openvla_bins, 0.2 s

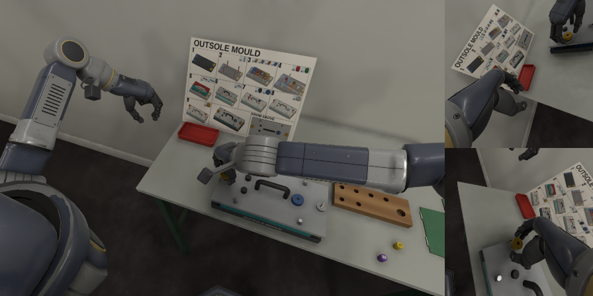R 9 73 617, 0 64 77, -42 -70 58, 38, tips 15 21 124, 24 74 126, 6 74 126, -10 41 62, -22 40 56. L -221 -92 648, 0 64 77, -91 33 -27, 24, tips 15 -27 125, 23 -66 125, 7 -66 125, -10 -40 66, -21 -39 59. Base. Camera 603, 0 -64 -77

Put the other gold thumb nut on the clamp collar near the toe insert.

128 128 128 128 128 128 103 128 128 128 128 128 128 128 128 128 128 128 130 128 128 129 128 128 128 128 128 128 63 128 128 128 128 128 128 128 128 128 128 128 128 128 128 128 128 128 128
